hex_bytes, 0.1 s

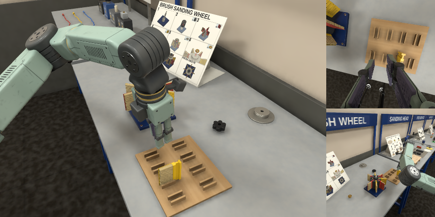R -20 409 440, 7 98 20, 59 12 -80, 28. Base. Camera 1396, -1 60 80, 100 2 0

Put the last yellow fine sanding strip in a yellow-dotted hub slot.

7BF8E285B77276B8B4C3C800800800
